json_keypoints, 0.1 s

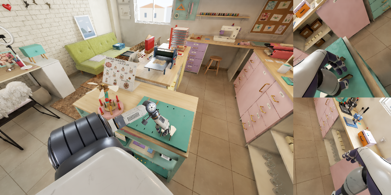R 514 -137 423, 0 0 -100, 96 -29 0, 96, tips 15 -12 123, 21 106 124, 4 106 125, -13 107 122, -28 104 102. L 421 295 54, -3 -2 -100, -42 91 0, 16, tips 16 -33 123, 23 -64 125, 6 -64 124, -10 -40 65, -21 -39 59. Head 51 42. Camera 103 65 721, 47 58 -67, 77 -63 0
{"right": {"points": [513.6, -136.8, 542.7, 458.5, -119.6, 422.5, 569.4, -153.8, 422.9], "thumb": [15.0, -11.9, 123.1], "index": [21.1, 105.6, 124.2], "middle": [4.0, 106.2, 125.3], "ring": [-12.5, 106.7, 121.6], "little": [-28.1, 104.4, 102.2]}, "left": {"points": [424.5, 297.1, 173.6, 413.3, 311.4, 53.6, 428.6, 278.4, 53.8], "thumb": [15.6, -32.8, 123.1], "index": [23.5, -64.4, 124.9], "middle": [6.1, -63.9, 124.2], "ring": [-9.9, -40.3, 65.3], "little": [-21.4, -39.0, 59.0]}, "head": [0.886, 0.733]}

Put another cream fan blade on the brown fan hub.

{"right": {"points": [513.8, -136.7, 542.6, 458.8, -119.6, 422.5, 569.6, -153.8, 422.8]}, "left": {"points": [424.6, 297.4, 159.2, 413.1, 313.3, 39.0, 430.5, 275.8, 39.5], "thumb": [14.7, -28.0, 124.2], "index": [23.5, -65.3, 124.8], "middle": [6.1, -65.8, 125.2], "ring": [-10.0, -40.1, 66.1], "little": [-21.4, -39.3, 59.7]}}
